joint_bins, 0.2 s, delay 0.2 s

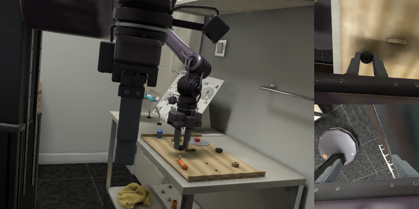R joints 30 129 -57 144 -52 5 117, 212 -404 249, 0 0 -100, 0 -100 0, 110. L joints 63 50 -100 103 -62 -23 72, 381 210 46, 1 -1 -100, 91 42 0, 26. Torso joints 829. Base. Camera 222 -759 360, 6 98 -18, 99 -3 13

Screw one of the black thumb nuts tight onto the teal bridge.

128 128 128 127 128 128 128 255 126 159 135 141 129 133 148 50 128 128 128 128
